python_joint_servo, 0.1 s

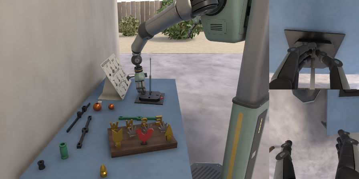R joints 133 62 -130 115 -81 17 97, 460 -372 418, 0 0 -100, 76 65 0, 126, tips 0 -75 145, 23 74 147, 0 74 147, -23 74 147. L joints 68 7 -108 39 -63 11 -107, 578 110 60, -14 -10 -99, 61 -79 0, 6, tips 0 11 144, 23 -4 144, 0 -12 147, -23 -12 147. Torso joints 871. Base. Camera -440 1050 609, 71 -60 -36, -65 -76 -2
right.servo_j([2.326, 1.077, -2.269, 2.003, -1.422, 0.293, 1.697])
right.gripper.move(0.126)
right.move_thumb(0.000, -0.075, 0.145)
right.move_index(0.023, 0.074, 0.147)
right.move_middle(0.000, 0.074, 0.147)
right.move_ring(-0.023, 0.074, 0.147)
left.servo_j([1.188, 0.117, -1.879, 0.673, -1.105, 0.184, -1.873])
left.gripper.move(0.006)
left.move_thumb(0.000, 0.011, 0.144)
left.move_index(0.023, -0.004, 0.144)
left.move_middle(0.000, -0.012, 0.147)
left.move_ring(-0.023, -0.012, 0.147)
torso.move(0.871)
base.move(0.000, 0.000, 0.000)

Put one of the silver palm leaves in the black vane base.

left.servo_j([1.184, 0.110, -1.884, 0.656, -1.102, 0.191, -1.879])
left.gripper.move(0.000)
left.move_thumb(0.000, 0.005, 0.142)
left.move_middle(0.000, -0.007, 0.145)
left.move_ring(-0.023, -0.008, 0.146)
